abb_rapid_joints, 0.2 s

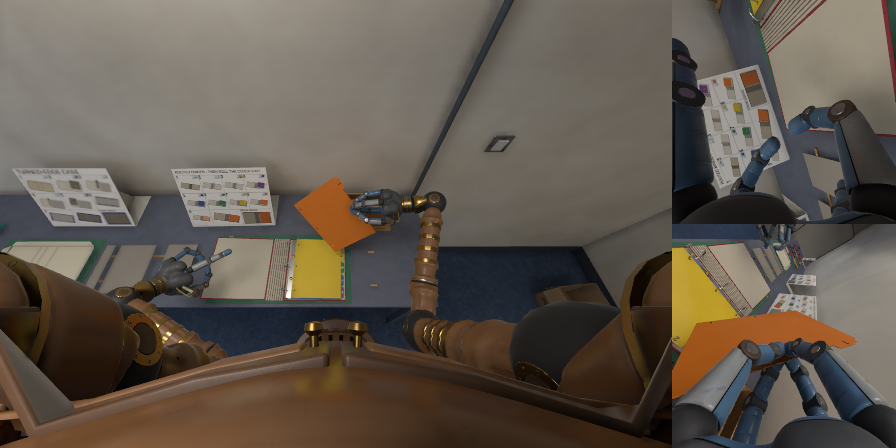R joints -16 4 30 99 73 -100 -8, 584 -71 281, 11 95 -29, 95 -2 30, 1, tips 0 -9 178, 10 1 178, 0 11 178, -10 1 179. L joints 30 -12 32 113 52 -95 -33, 406 508 166, 65 -30 -70, -74 -44 -51, 24, tips 0 22 162, 143 0 160, 0 -22 163, -146 0 158. Torso joints 642. Base. Head 0 60. Camera 100 1 1011, 49 0 -87, 0 -100 0
T_ROB_R: MoveAbsJ [-16.2,3.9,29.8,98.9,72.7,-100.2,-8.5], vmax, fine, tool0;
T_ROB_R: g_MoveTo 1.0;
T_ROB_R: Set_thumb [0.0,-9.1,178.2];
T_ROB_R: Set_index [9.7,0.6,178.3];
T_ROB_R: Set_middle [-0.3,11.5,177.8];
T_ROB_R: Set_ring [-9.8,1.5,178.6];
T_ROB_L: MoveAbsJ [29.5,-12.0,32.4,112.6,52.3,-94.6,-32.6], vmax, fine, tool0;
T_ROB_L: g_MoveTo 23.7;
T_ROB_L: Set_thumb [0.0,21.7,162.5];
T_ROB_L: Set_index [143.3,0.1,160.0];
T_ROB_L: Set_middle [-0.1,-21.6,163.0];
T_ROB_L: Set_ring [-145.9,0.2,157.5];
Set_torso [641.8];
Set_base [0.0,0.0,0.0];
Set_head [-0.1,60.2];

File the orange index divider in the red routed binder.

T_ROB_R: MoveAbsJ [-18.5,-4.1,27.9,101.7,77.4,-90.7,0.3], vmax, fine, tool0;
T_ROB_R: g_MoveTo 0.0;
T_ROB_R: Set_thumb [0.0,18.6,158.3];
T_ROB_R: Set_index [-27.4,-1.4,147.3];
T_ROB_R: Set_middle [-0.4,-25.5,147.8];
T_ROB_R: Set_ring [30.2,-0.5,145.7];
T_ROB_L: g_MoveTo 24.0;
T_ROB_L: Set_index [146.6,0.1,156.8];
T_ROB_L: Set_middle [-0.1,-21.1,162.3];
T_ROB_L: Set_ring [-145.8,0.2,157.6];
Set_base [0.0,-0.1,0.0];
